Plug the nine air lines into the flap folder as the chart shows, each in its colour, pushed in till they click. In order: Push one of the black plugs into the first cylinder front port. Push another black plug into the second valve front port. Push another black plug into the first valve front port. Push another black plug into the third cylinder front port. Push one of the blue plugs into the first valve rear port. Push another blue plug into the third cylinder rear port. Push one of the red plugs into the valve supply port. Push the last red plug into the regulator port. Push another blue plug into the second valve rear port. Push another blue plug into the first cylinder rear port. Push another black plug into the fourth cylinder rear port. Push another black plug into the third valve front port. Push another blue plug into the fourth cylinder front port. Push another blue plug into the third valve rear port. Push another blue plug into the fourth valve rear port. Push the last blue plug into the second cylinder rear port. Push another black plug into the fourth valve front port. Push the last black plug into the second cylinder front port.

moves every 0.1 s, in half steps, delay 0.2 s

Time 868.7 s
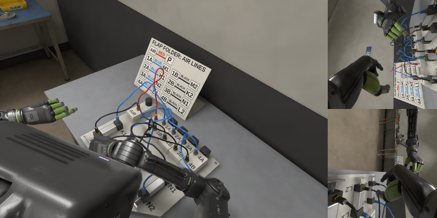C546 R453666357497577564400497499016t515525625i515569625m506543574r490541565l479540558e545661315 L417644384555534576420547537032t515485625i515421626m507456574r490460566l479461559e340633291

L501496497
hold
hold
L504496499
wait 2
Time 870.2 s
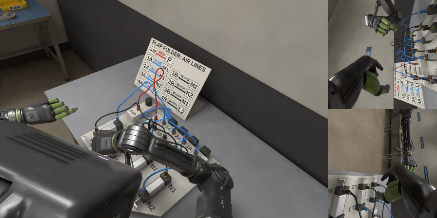C546 R461652348498585553400503492023t515521625i515574625m506543574r490540566l479540559e547651322 L417643384555534576420547537032t515485625i515421626m507456574r490460566l479461559e340632291

R567476457477496501500e541494484
R569478456478496500500i500503500
R571480455478496500500
R571484457480498499500i500501500
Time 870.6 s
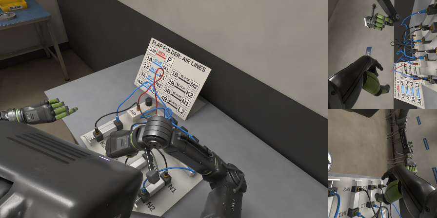C546 R476646338496593536401501486030t515515625i515578625m506543574r490540566l479540559e559648318 L417643384555534576420547537032t515485625i515421626m507456574r490460566l479461559e340633291

R570486460483500500500
R571486462483500500500
R572488464484500498500e547496460
R573492467486502497500
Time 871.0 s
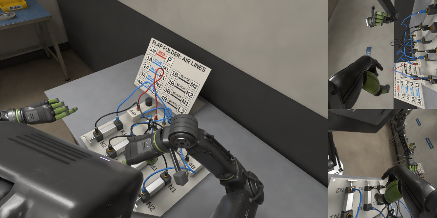C546 R489643330495597525401499484032t515515625i515579625m506543574r490540566l479540559e567647313 L417643384555534576420547537032t515485625i515421626m507456574r490460566l479461559e340633291

R572494470489502498500e565478440
R572496470490502497500e570468432
R571498472492504497500
R572502476492506497500
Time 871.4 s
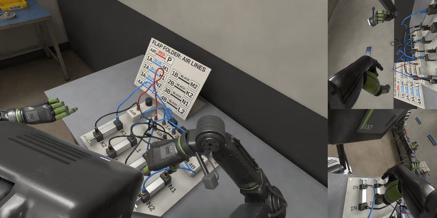C546 R507641322497599514401499486032t515515625i515579625m506543574r490540566l479540559e583643298 L417643384555534576420547537032t515485625i515421626m507456574r490460566l479461559e340633291

R571504479493506498500
R571506483495504498500
R571510485497504497500
R572514487497506497500
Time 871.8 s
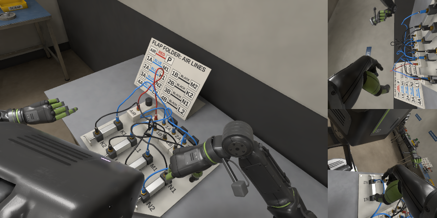C546 R520641317498599510401499489032t515515625i515579625m506543574r490540566l479540559e591640285 L417643384555534576420547537032t515485625i515421626m507456574r490460566l479461559e340633291

R573516489
R572516491499504498500e509494430
R571520496500506500500e505498436
R570524498500506500500e504490438
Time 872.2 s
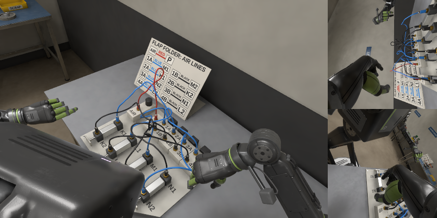C546 R536644315500600508400500492032t515515625i515579625m506543574r490540566l479540559e597637267 L417643384555534576420547537032t515485625i515421626m507456574r490460566l479461559e340633291

R571524500499506498500e500494451
R574524501501506497500e497498458
R572528502502506499500e497504465
R572530502e499498470
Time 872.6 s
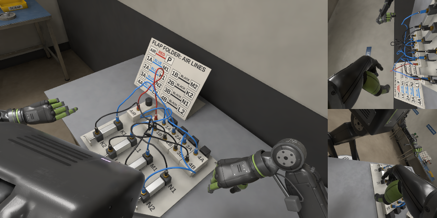C546 R552649314500600508400500497032t515515625i515579625m506543574r490540566l479540559e597636254 L417643384555534576420547537032t515485625i515421626m507456574r490460566l479461559e340632291

R571530505499504498500e499490477
R565526507499506498500e503482480
R540516504
hold
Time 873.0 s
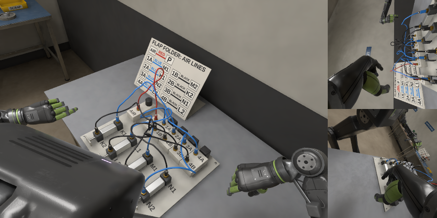C546 R567656315500600509400500500032t515515625i515579625m506543574r490540566l479540559e597636247 L417643384555534576420547537032t515485625i515421626m507456574r490460566l479461559e340633291

R499498498502500499500
hold
hold
hold
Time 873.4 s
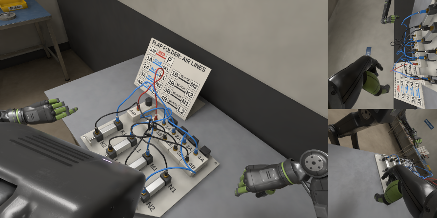C546 R573658316500600509400500502032t515515625i515579625m506543574r490540566l479540559e597635246 L417643384555534576420547537032t515485625i515421626m507456574r490460566l479461559e340633291

R500498500
hold
hold
hold
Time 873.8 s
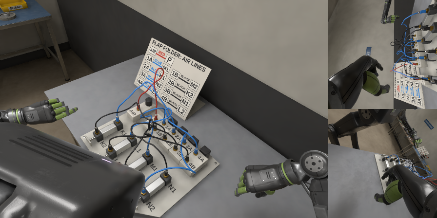C546 R573658316500600509400500502032t515515625i515579625m506543574r490540566l479540559e597635246 L417643384555534576420547537032t515485625i515421626m507456574r490460566l479461559e340633291

hold
hold
hold
hold
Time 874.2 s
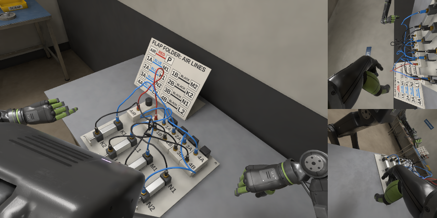C546 R573658316500600509400500502032t515515625i515579625m506543574r490540566l479540559e597635246 L417643384555534576420547537032t515485625i515421626m507456574r490460566l479461559e340633291

done
